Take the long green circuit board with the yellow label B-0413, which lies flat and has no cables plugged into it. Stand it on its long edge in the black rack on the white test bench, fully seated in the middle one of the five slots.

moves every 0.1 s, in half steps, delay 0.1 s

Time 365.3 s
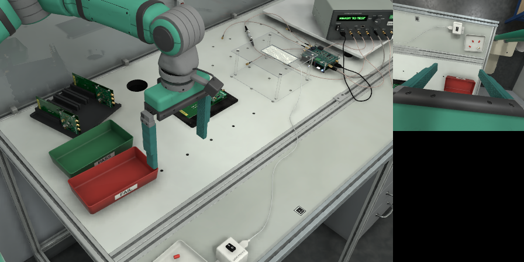C541 R492666421500600500426500432128e410603472

hold
R501502510
R504508528500498500500
R506514550499494498500
R508520569499492496500
R511528586500490494500
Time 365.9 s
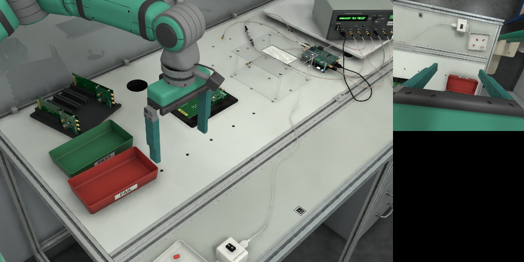C541 R493668429501600500429500430128e408604474

R513532602500488494500
R515532608500484494500
R515534610500480492500
R515536610501478489500
R515536610500476487500
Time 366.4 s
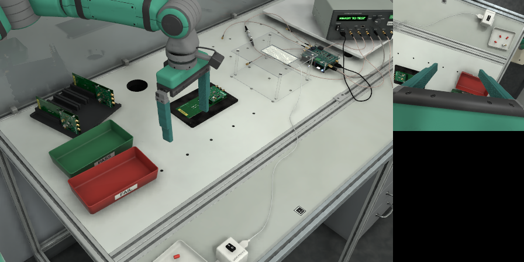C541 R496678458507600500440504420128e398611481

R515536610500474487500
R514538613502470487500
R515540610502468485500
R517538610501466483500
R518540611501460481500
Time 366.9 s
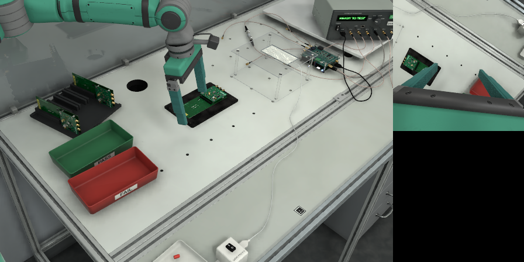C541 R500688489519598503465510407128e391620487

R518542611500458479500
R519544609500454477500
R519544609502450477500
R521546606502448477500
R522550604501446475500
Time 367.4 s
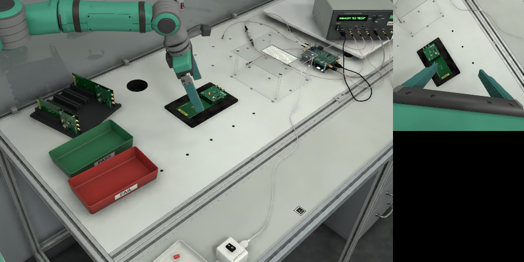C541 R505701520534593515510512401128e386630489

R522550598500444473500
R521550588500444473500
R519548574502450477500
R519544559503458480500
R519540542502470485500
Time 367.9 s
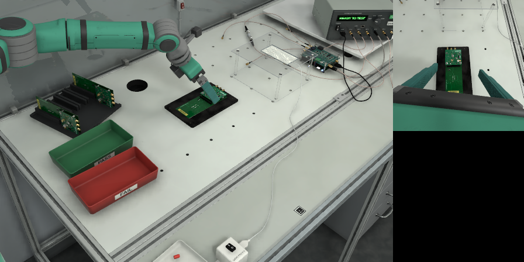C541 R510715544541585533558504419128e389642488

R516536527501482489500
R510524514501490496500
R505510503
hold
hold
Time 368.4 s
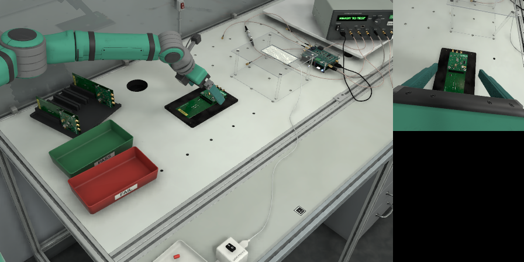C541 R512722550541582539568500427128e394648486

hold
hold
R505506511
R511516522501502498500
R514524521
R513528515
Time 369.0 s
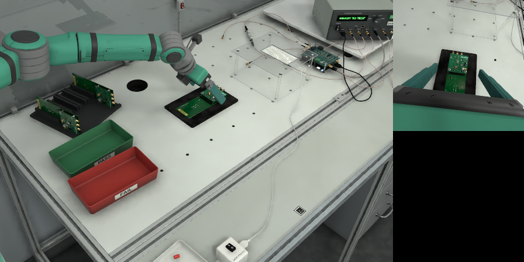C541 R514723552542582539568500426128e397649484

R511526509
R507518508
hold
hold
R499500502
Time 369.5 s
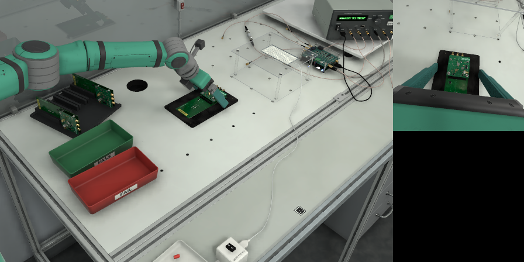C541 R516729555543582539567500426128e402653481

R500500500500500500460
R500500500500500500460
R498500501500500500460
R498500501500500500460
R500500500500500500460
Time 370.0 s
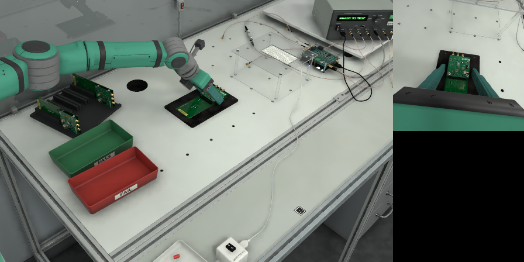C541 R516729555543582539567500426083e402653481

R500500500500498500490
R500500500500500500490
R500500500500500500490
hold
hold
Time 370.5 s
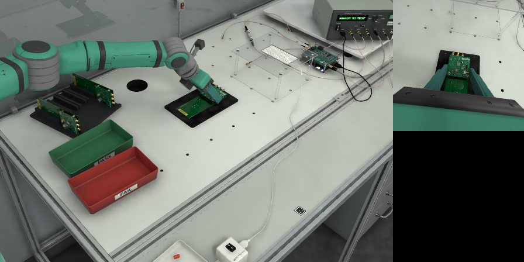C541 R516729555542582539568500426067e403653481

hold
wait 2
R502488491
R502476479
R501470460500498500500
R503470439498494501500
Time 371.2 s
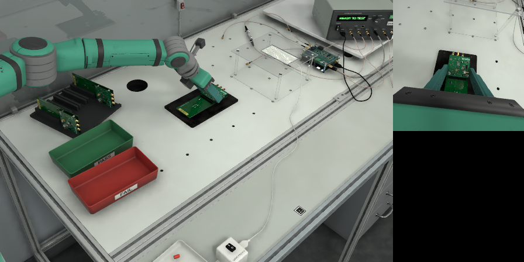C541 R516726552542581540568500427067e401652482

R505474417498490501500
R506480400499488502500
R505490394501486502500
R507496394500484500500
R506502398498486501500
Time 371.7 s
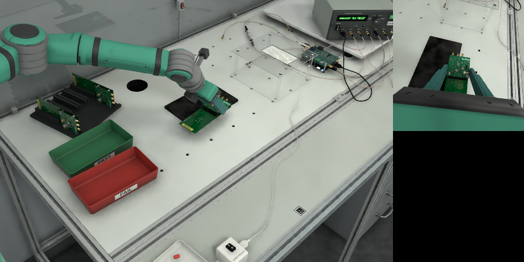C541 R518721526538581544576500435065e396645485

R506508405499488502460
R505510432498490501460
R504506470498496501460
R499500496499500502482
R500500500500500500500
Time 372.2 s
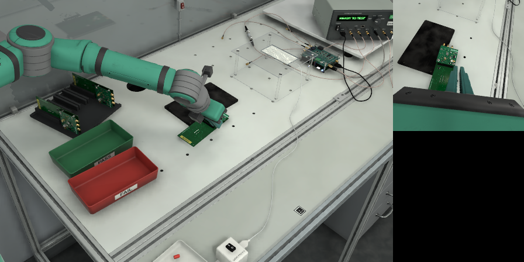C541 R519722509534582546581500441000e400644483

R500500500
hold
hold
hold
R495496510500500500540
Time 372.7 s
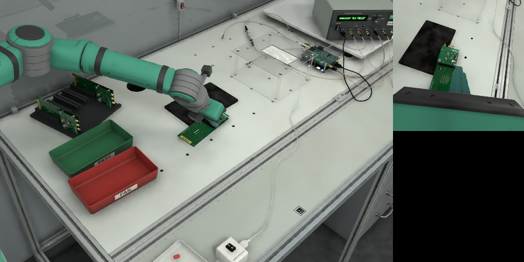C541 R519722509534582547581500442000e400644483

R486492525502502501540
R478490540504506505540
R478490546506508507540
R483498542506508507540
R491508532506508507530
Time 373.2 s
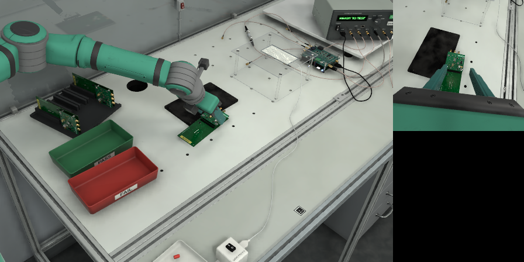C541 R515720518533581548578505438080e397643485

R496508516
R499502504502502501500
hold
hold
hold
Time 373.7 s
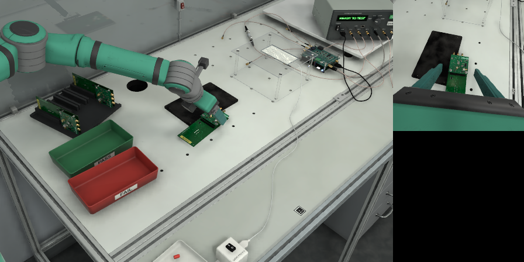C541 R514721521532581549576509436099e396643485

hold
hold
R505498494
hold
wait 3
R499508504494500495500
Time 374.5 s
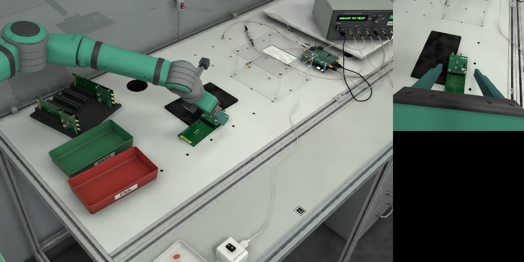C541 R515721520532581549576509436099e397643485

R503516510489502491500
R504526515491502492500
R510532514494502495500
R510528512
R507520508
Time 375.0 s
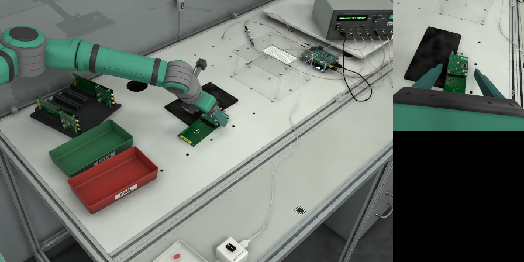C541 R516726523537582544576501435099e395648485

hold
R501502502
R498500501500500500460
R500500500500500500460
R500498500500500500460
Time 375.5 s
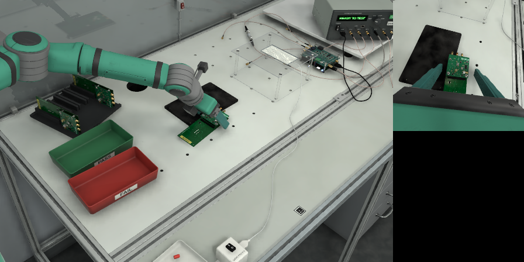C541 R517729524537582543576500434091e396649484

R500498500500500500460
R500498500500500500490
R500500500500500500490
R500500500502500499490
hold
R498498501500500500500
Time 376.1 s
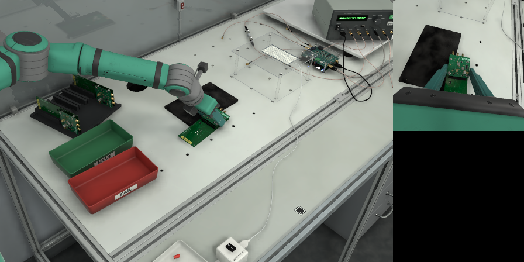C541 R517729524537582543575500434067e396649484

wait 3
R500500500
hold
R499500502
R497500503
hold
hold
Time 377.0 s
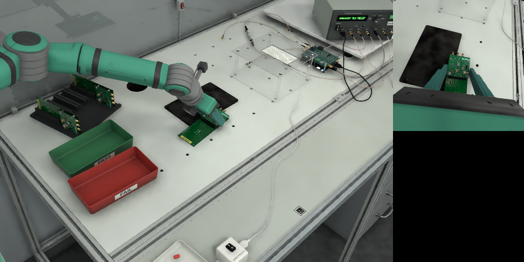C541 R517729525537582543575500434067e396649485

R500500500
hold
R501488496
R501474489500498500500
R502462472500492500500
R505458453500486500500
R507470440500482500500
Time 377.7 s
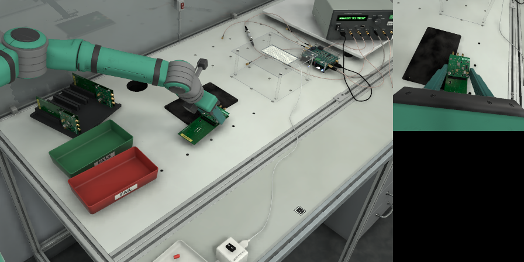C541 R517724522536582544577500437067e396647485

R508488433498478501500
R508508435498478501500
R507522446500482500500e538506479
R504530463500488500500
R502530479
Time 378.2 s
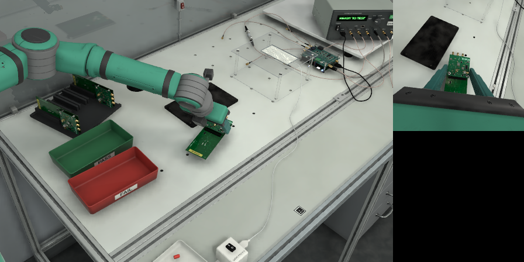C541 R519723505528582550588500452067e405645480

R500528492
R501520496500500500500
R499510498
R499502498
hold
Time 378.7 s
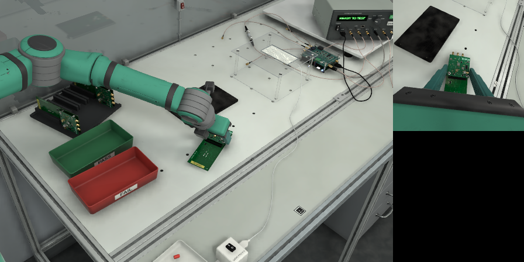C541 R519729502526582551589500454067e407649479

hold
R500500500500500500524
hold
hold
hold
